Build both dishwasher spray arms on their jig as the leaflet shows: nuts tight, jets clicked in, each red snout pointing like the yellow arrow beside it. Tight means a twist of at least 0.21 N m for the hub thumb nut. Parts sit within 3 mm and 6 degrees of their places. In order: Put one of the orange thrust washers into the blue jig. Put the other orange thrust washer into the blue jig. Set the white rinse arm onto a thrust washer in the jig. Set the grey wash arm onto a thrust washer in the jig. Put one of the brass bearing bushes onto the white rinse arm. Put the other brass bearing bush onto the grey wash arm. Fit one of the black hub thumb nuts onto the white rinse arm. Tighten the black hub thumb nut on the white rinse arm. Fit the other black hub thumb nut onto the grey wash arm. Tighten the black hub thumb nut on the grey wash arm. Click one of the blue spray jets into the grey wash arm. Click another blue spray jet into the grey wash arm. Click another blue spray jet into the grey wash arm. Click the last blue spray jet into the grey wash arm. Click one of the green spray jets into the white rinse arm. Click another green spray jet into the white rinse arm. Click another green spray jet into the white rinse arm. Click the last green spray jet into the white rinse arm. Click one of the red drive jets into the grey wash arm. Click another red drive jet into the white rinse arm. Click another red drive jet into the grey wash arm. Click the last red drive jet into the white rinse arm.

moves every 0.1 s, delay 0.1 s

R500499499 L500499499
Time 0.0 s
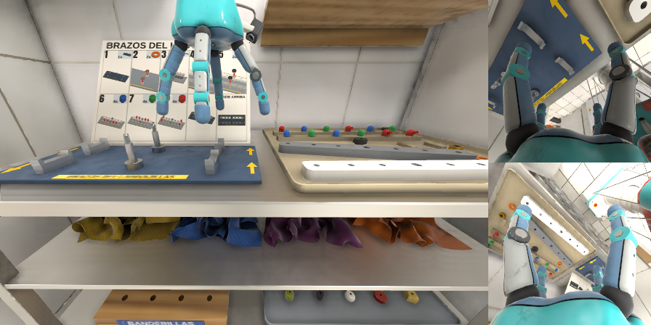C523 R582470289500600500400500499126t500427623i572500623m500572623r428500623e620415227 L494504313501600500600499502126t500573623i573500623m500427623r427500623e423455296 E499523

B496500499
B486500495
B473500490
B461500485
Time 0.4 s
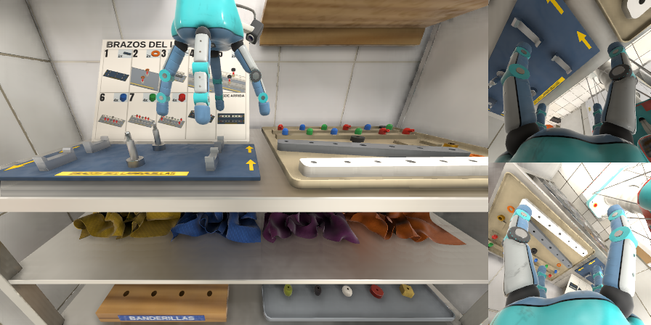C523 R582471289500600499400500499126t500427623i572500623m500572623r428500623e621414226 L494504313500600500600500502126t500573623i573500623m500427623r427500623e423455295 E499523

B451500480
B444500476
B441500475
L500498499 B441500474
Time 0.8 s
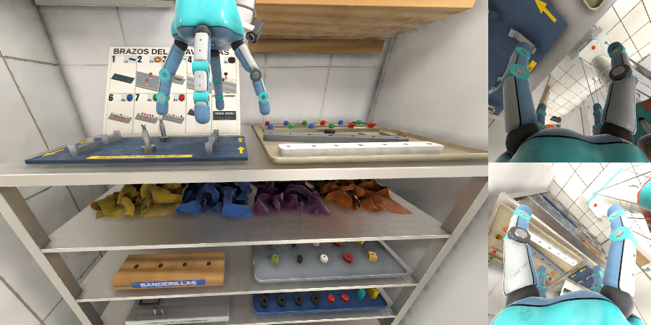C523 R582470289500600499400500499126t500427623i572500623m500572623r428500623e620415227 L494504313500600500600500502126t500573623i573500623m500427623r427500623e423455296 E499523

B444499473
B451499473
R500499501 L500500501 B460499473
B473498477
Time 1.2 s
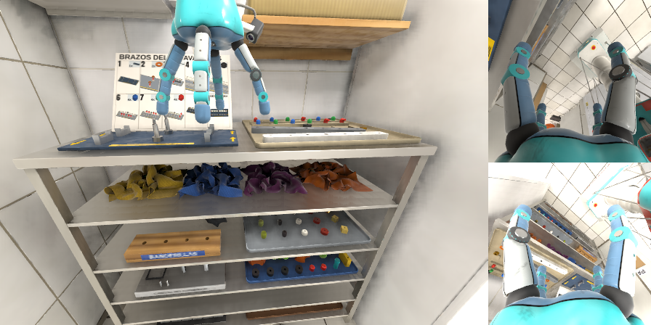C523 R582470289500600500400500499126t500427623i572500623m500572623r428500623e620415228 L494504313500600501600500502126t500573623i573500623m500427623r427500623e423455297 E499523

B486498481
hold
hold
hold
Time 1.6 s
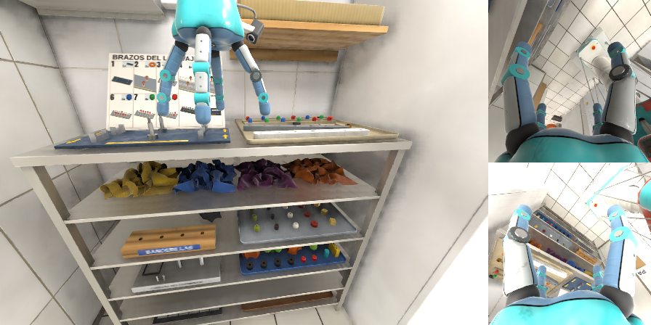C523 R582471289500600499400500499126t500427623i572500623m500572623r428500623e620415227 L494504313500600500600500502126t500573623i573500623m500427623r427500623e423455295 E499523

hold
hold
hold
hold
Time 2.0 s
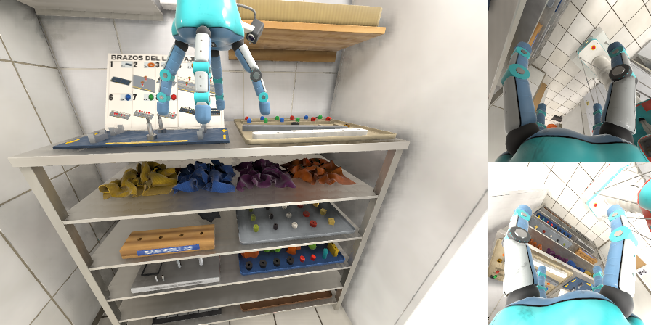C523 R582470289500600500400500499126t500427623i572500623m500572623r428500623e621415227 L494504313500600500600500502126t500573623i573500623m500427623r427500623e423455296 E499523

hold
B500500500
R499499500500500501500
R496500500501499504500
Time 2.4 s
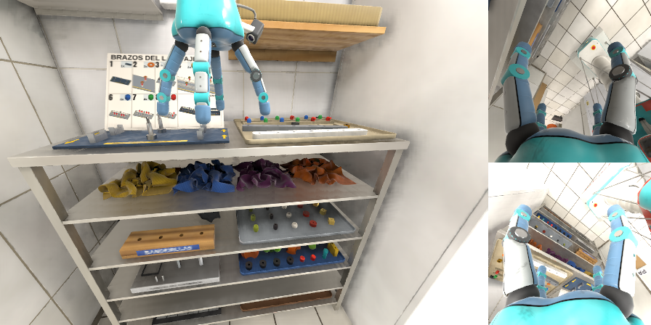C523 R582470289499600500400499499126t500427623i572500623m500572623r428500623e621415227 L494504313500600500600500502126t500573623i573500623m500427623r427500623e423455296 E499523

R492501501502498509500e506504498
R488501502503496514500e508506497
R483500503504495518500e512509497 L500499499
R479498505505495523500e516513497
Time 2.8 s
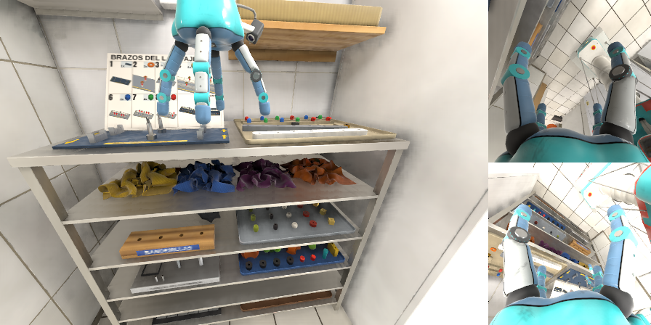C523 R576472290480598503402480493126t500427623i572500623m500572623r428500623e624417226 L494504313501600500600499502126t500573623i573500623m500427623r427500623e423455296 E499523

R476495507507496527500e519516496
R474490510510497530500e521519496
R475484513512499533500e522522496
R477478517513501535500e523526497
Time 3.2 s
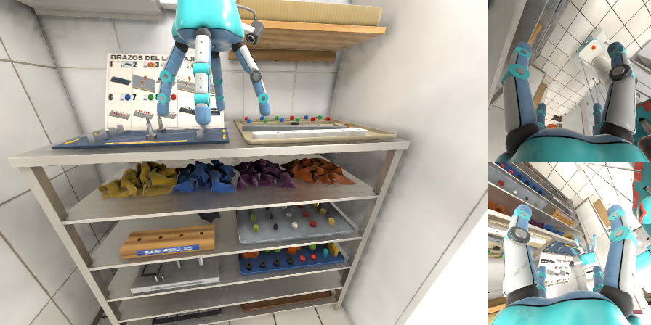C523 R564468295439578514421441484126t500427623i572500623m500572623r428500623e633425225 L494505313501600500600499502126t500573623i573500623m500427623r427500623e423455296 E499523

R483473521514505536500e523529499
R490470525514509536500e523531499
R499471528514514534500e522534501
R508475531511518532500e521537503
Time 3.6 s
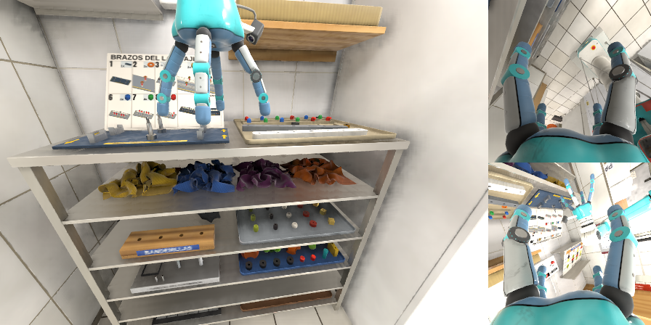C523 R559455307413532537457413476126t500427623i572500623m500572623r428500623e642438225 L494504313501600500600499502126t500573623i573500623m500427623r427500623e423455296 E499523

R516482533507521529500e517538504
R522493534503523524500e515538507
R523505533498523520500e512538510
R524518531493523516500
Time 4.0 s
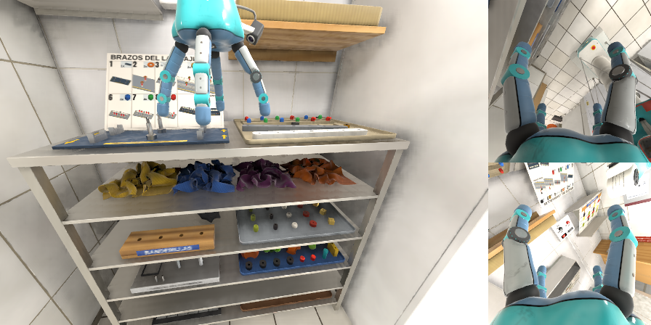C523 R568452322425499566485403481126t500427623i572500623m500572623r428500623e649455228 L494504313501600500600499502126t500573623i573500623m500427623r427500623e423455296 E499523

R519528525489521511500
R515536519486518507500e505532510
R509541513484514503500e503533512
R503544507483510500500e501530512
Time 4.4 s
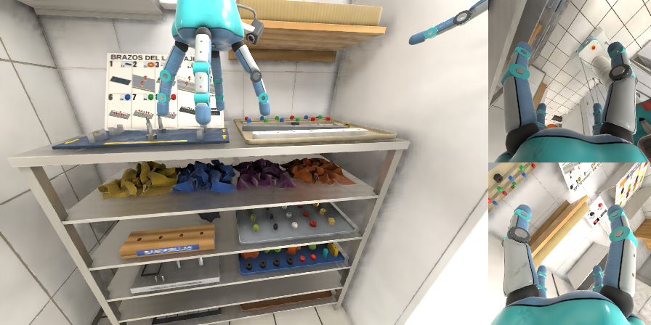C523 R574468332445506583494400504126t500427623i572500623m500572623r428500623e651470233 L494504313501600500600499502126t500573623i573500623m500427623r427500623e423455296 E499523

R498543502484507499500e499524512
R494539498485504498500e498521511
R493533495486502497500e499516508
R493526493488500497500e498512507
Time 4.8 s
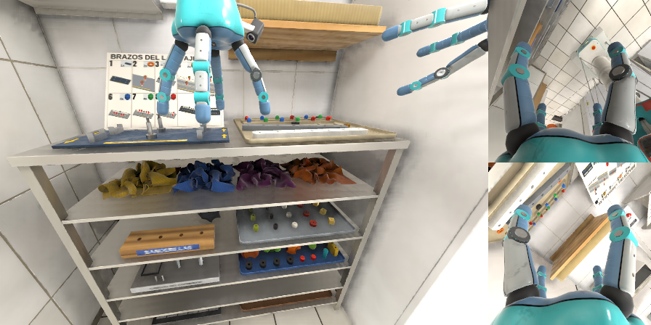C523 R573486331451527583492404527126t500427623i572500623m500572623r428500623e651479237 L494504313500600500600500502126t500573623i573500623m500427623r427500623e423455296 E499523

R494518493492500497500e497509507
R496511496495500498500e499505504
Re500501501
R500498499
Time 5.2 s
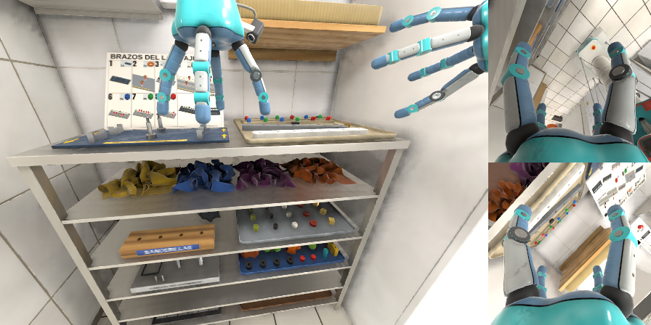C523 R571492330451536580489407535126t500427623i572500623m500572623r428500623e650482239 L494504313500600500600500502126t500573623i573500623m500427623r427500623e423455296 E499523

hold
hold
R500498499
hold
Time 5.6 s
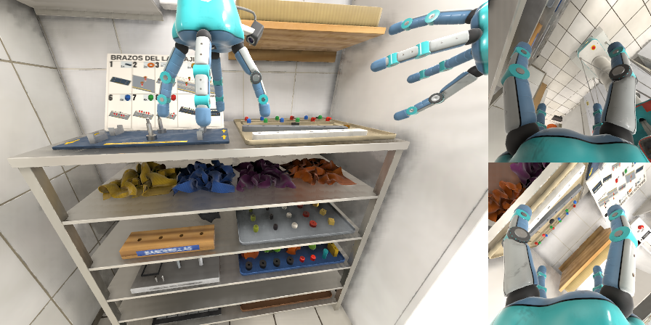C523 R571493330452536580489407535126t500427623i572500623m500572623r428500623e650482239 L494505313500600500600500502126t500573623i573500623m500427623r427500623e423455296 E499523

hold
R500496498
hold
hold
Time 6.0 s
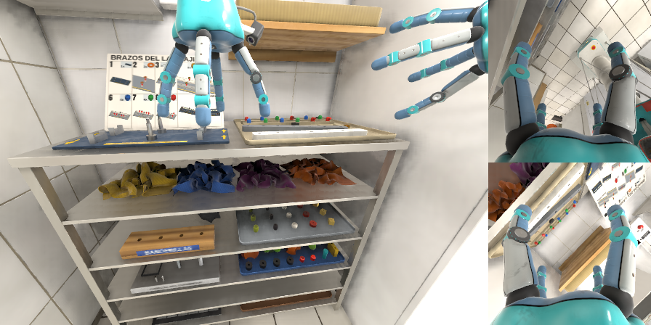C523 R571492329452536580489407535126t500427623i572500623m500572623r428500623e650482239 L494505313500600500600500502126t500573623i573500623m500427623r427500623e423455296 E499523

hold
R501502495496500498500t500503500i497500500m500497500r503500500
R503506489491500496500t500512500i488500500m500488500r512500500
R507510482486501493500t500512500
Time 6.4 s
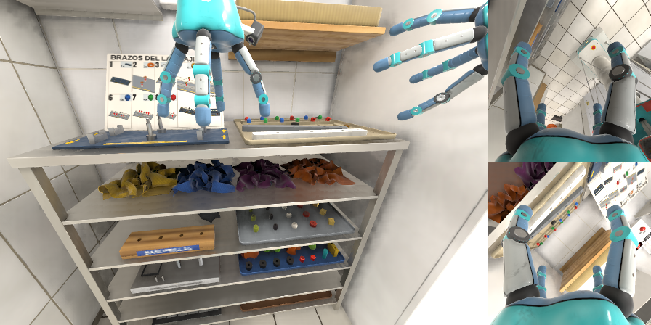C523 R571494327453542577487410541122t500432624i568500624m500568624r432500624e651478238 L494505313500600500600500502126t500573623i573500623m500427623r427500623e423455296 E499523

R510515475482501491500t500510499i490500499m500490499r510500499
R513516467478501489500t500506499i490500499m500490499r510500499
R516515460475502487500t500505500i489500500m500489500r511500500
R518512457475502487500t500505500i488500500m500488500r512500500
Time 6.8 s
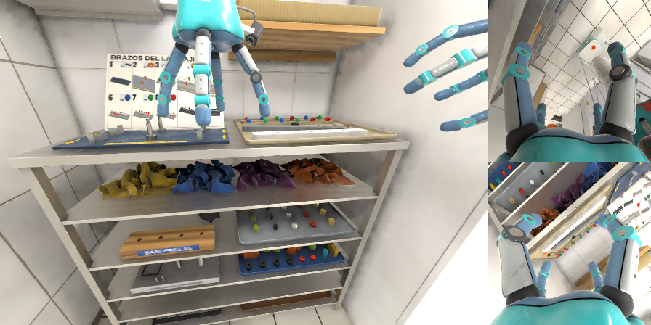C523 R576501316462567563476427564099t500443623i555500623m500555623r445500623e651465234 L494505313500600500600500502126t500573623i573500623m500427623r427500623e423455296 E499523

R519509457476502488500t500506500i487500500m500488500r512500500
R520504456477502488500t500507500i488500500m500488500r512500500
R521500456478502488500t500508500i488500500m500488500r512500500
R521497455479502488500t500509500i489500500m500489500r511500500
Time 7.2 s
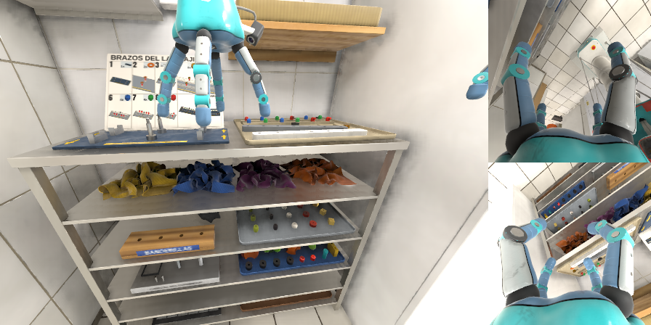C523 R585505296478591536468458585078t500450623i541500623m500542623r458500623e647448226 L494505313500600500600500502126t500573623i573500623m500427623r427500623e423455296 E499523

R520494456480502489500t500509500i495500500m500495500r505500500
R518491461482502490500t500512500i495500500m500495500r505500500
R516490467485502491500t500506500i499500500m500499500r501500500
R512492476489502493500t500508498i485500496m500485496r515500496
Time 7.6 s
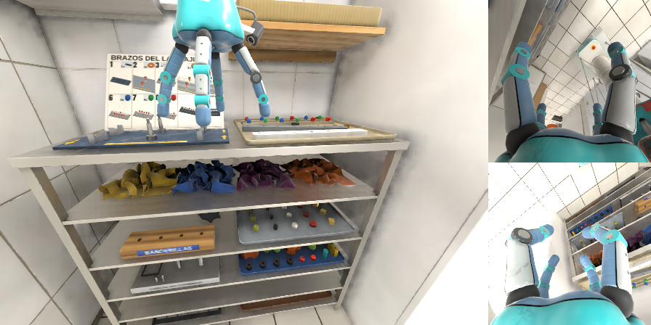C523 R594503278494599509467489594057t500463623i533500623m500533623r467500623e640433217 L494505313500600500600500502126t500573623i573500623m500427623r427500623e423455296 E499523

R508494483492501496500t500503500i499500500m500499500r501500500
R504496491496500498500t500508498i490500497m500490497r510500497
R501498498499500499500t500501501i505500502m500505502r495500502
R500498500t500500501i505500501
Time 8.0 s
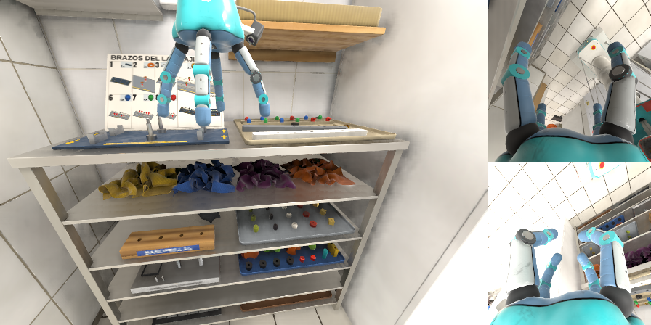C523 R597501272500600500468500595043t500470622i525500621m500526621r474500621e637429213 L494505313500600500600500502126t500573623i573500623m500427623r427500623e423455296 E499523

hold
hold
R500499499 B503500507
B508500518
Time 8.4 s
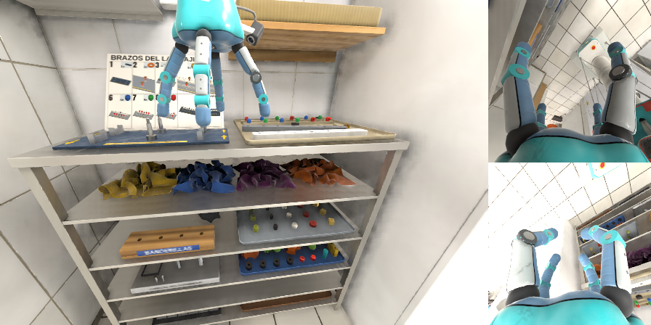C523 R597501272500600500468500595049t500468623i531500623m500531623r469500624e637430214 L494505313500600500600500502126t500573623i573500623m500427623r427500623e423455296 E499523

B514501532
R499498501 L499499501 B520501545
R499498502 L499499501 B524502556
R499499502 L499499501 B528504564
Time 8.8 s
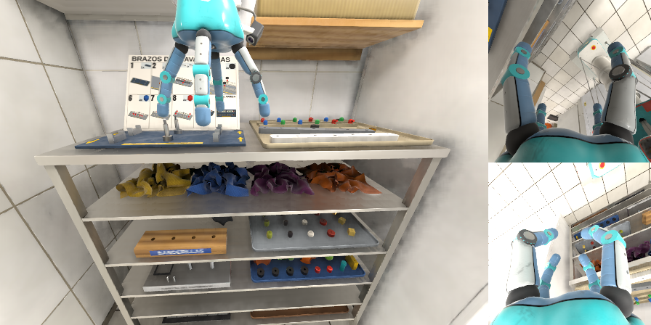C523 R597501272500600500467500595050t500468623i532500623m500531624r469500624e637430214 L494505313500600500600500502126t500573623i573500623m500427623r427500623e423455296 E499523

B532506568
B534507566
B535509562
B535511555
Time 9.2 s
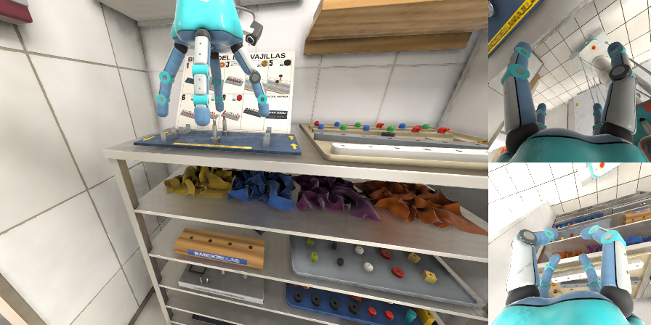C523 R597501272500600500468500595050t500468623i532500623m500531624r469500624e637430214 L494505313500600500600500502126t500573623i573500623m500427623r427500623e423455296 E499523

B533512550
B531514545
B528516537
B524517527
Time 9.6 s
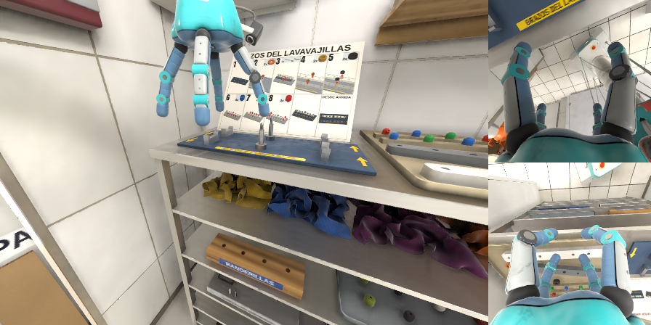C523 R597501272500600500468500595050t500468623i532500623m500531624r469500624e637430210 L494505313500600500600499502126t500573623i573500623m500427623r427500623e424455296 E499523

R500498498 B520519515
B516520504
B511521493
R501498497 B510521482
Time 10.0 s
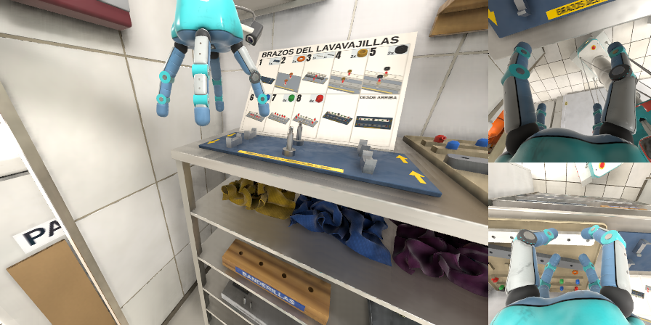C523 R597501272500600499468500595050t500468623i532500623m500531624r469500624e637430213 L494505313501600500600499502126t500573623i573500623m500427623r427500623e423455295 E499523

L501497496 B518521478
B526520472
B524520467
hold
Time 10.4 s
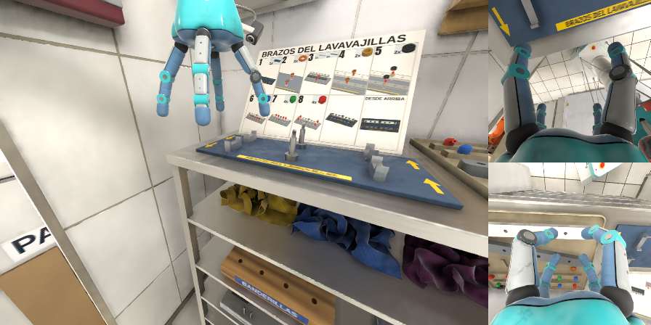C524 R597501272500600499468501595050t500468623i532500623m500531624r469500624e637429212 L494505313500600500600500502126t500573623i573500623m500427623r427500623e423455294 E499523

L501495493
R501497491
hold
hold
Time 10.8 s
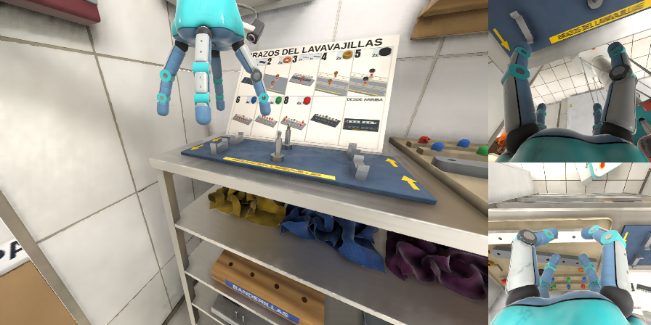C523 R597501271500600500468500595050t500468623i532500623m500531624r469500624e637430214 L494504313500600501600500502126t500573623i573500623m500427623r427500623e423455297 E499523

hold
hold
hold
R500500502
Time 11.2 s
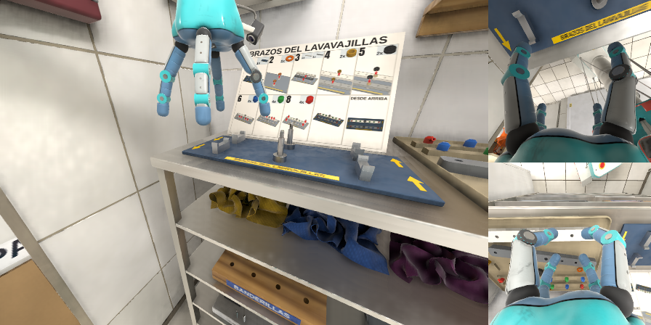C523 R597501272500600500468500595050t500468623i532500623m500531624r469500624e637430214 L494504313500600501600499502126t500573623i573500623m500427623r427500623e423455296 E499523

hold
R500498498 B500500500 E497499
L500498498 E479493
E448482
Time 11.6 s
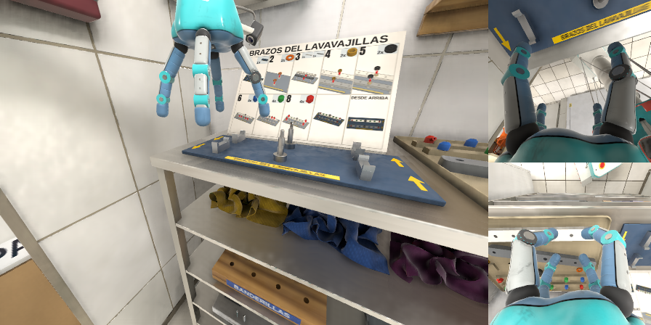C523 R596501274500600500465500594050t500468623i532500623m500531624r469500624e637430217 L492505312500600500600500504126t500573623i573500623m500427623r427500623e421456294 E498523

E417471
R501499500 L501499501 E397465
E397465
E417472
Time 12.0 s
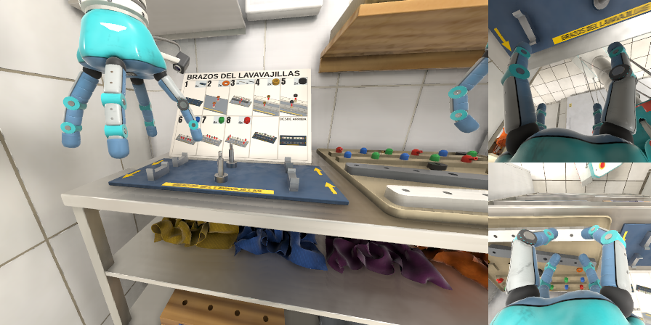C515 R572505305500600500432500574050t500468623i532500623m500531624r469500624e631433268 L461508302500600500591500542126t500573623i573500623m500427623r427500623e403459258 E476515

hold
hold
hold
hold
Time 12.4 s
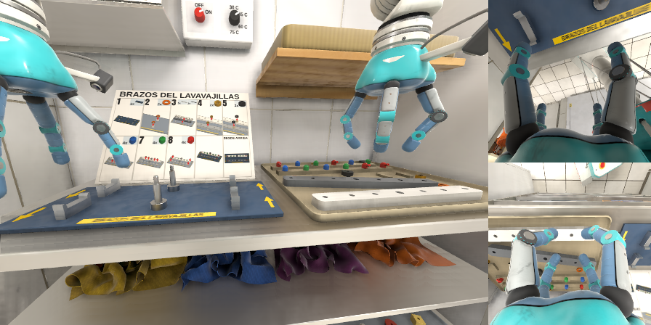C512 R558506315500600500421500561050t500468623i532500623m500531624r469500624e623434288 L449509293500600501583500556126t500573623i573500623m500427623r427500623e399460240 E466512

hold
hold
hold
R500500499 L501499499
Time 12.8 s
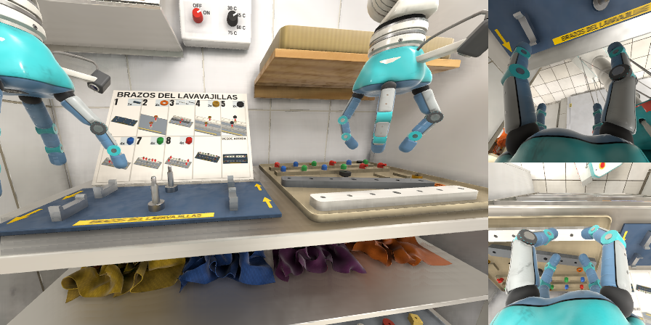C512 R557506315500600500421500561050t500468623i532500623m500531624r469500624e623434289 L449509293500600501582500557126t500573623i573500623m500427623r427500623e399460240 E466512

R500505499e503514505 L500505499e499512501
R500511499e505524507 L500512499e498523503
R500513500e503523504 L500514500e498525503
R500509500e502516502 L500508499e499518502
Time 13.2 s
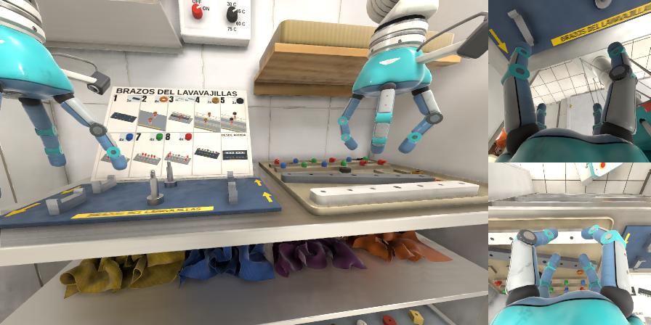C512 R557506315500600500421500561050t500468623i532500623m500531624r469500624e624436291 L449510293500600500582500557126t500573623i573500623m500427623r427500623e398461240 E466512

Re501508501 Le499510501
hold
hold
hold
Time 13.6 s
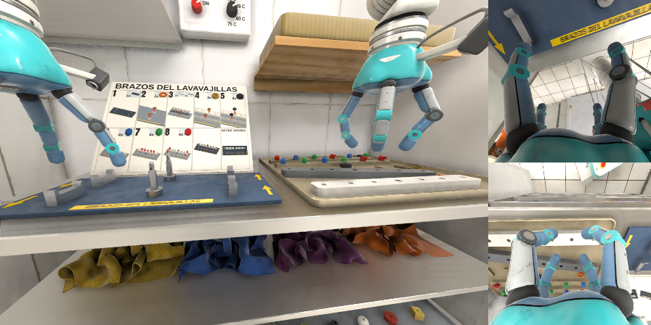C512 R557505315500600500421500561050t500468623i532500623m500531624r469500624e624437291 L449509293500600501582500557126t500573623i573500623m500427623r427500623e398464241 E466512

hold
Re503507505
Re506514509
Re506515509
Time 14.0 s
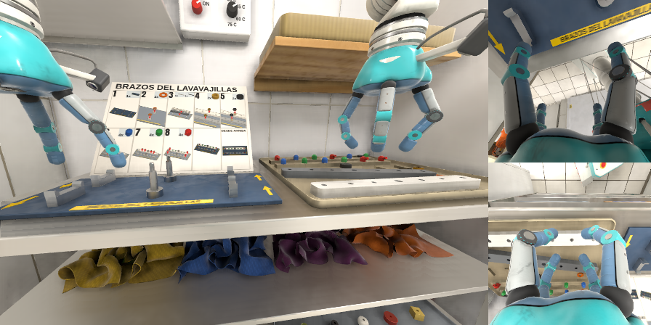C512 R557506315500600500421500561050t500468623i532500623m500531624r469500624e625441293 L449509293500600501582500557126t500573623i573500623m500427623r427500623e398464241 E466512

Re504513508
Re504512507
Re503510506
Re503508505
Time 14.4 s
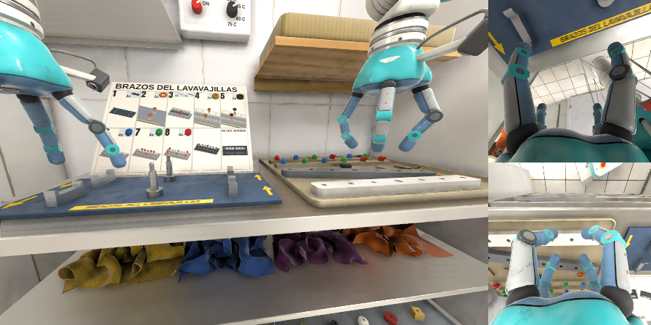C512 R557506315500600500421500561050t500468623i532500623m500531624r469500624e627445296 L449509293500600500582500557126t500573623i573500623m500427623r427500623e398464241 E466512

Re502508505
hold
hold
hold
